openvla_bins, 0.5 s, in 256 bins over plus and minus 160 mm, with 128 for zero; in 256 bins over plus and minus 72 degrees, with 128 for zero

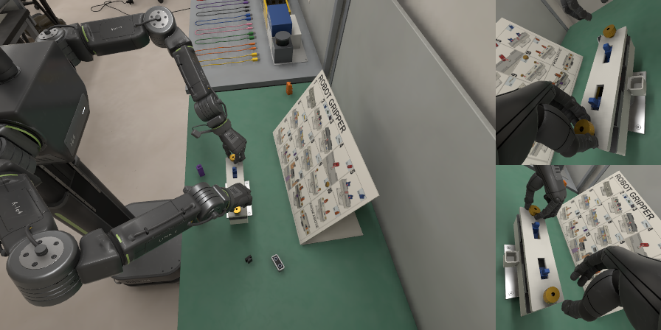R -31 112 815, 6 56 83, 67 -64 38, 28, tips 13 19 104, 20 60 106, 6 59 105, -9 34 55, -18 33 50. L -44 -21 972, 6 56 83, -77 -51 39, 17, tips 16 -16 105, 21 -46 106, 5 -46 105, -9 -36 47, -18 -35 43. Base. Camera 912, -7 -56 -83

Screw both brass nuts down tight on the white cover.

128 128 128 128 128 128 89 128 128 128 128 128 128 128 128 128 128 128 128 128 128 128 125 127 128 127 126 125 105 126 133 127 128 117 127 129 117 128 128 128 131 128 128 130 128 128 128
